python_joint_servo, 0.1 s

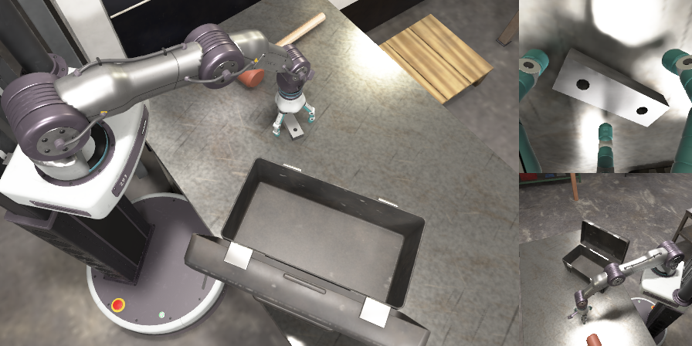R joints -44 93 43 41 99, 404 337 788, 3 2 -100, 58 -82 0, 98, tips 0 -56 123, 48 28 123, -48 28 123. Torso joints 755. Camera 463 -271 1767, -10 40 -91, 98 20 -1
arm.servo_j([-0.773, 1.628, 0.753, 0.724, 1.727])
arm.gripper.move(0.098)
arm.move_thumb(0.000, -0.056, 0.123)
arm.move_index(0.048, 0.028, 0.123)
arm.move_middle(-0.048, 0.028, 0.123)
torso.move(0.755)

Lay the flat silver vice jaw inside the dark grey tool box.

arm.servo_j([-0.775, 1.645, 0.719, 0.743, 1.729])
arm.gripper.move(0.099)
arm.move_index(0.049, 0.028, 0.123)
arm.move_middle(-0.049, 0.028, 0.123)
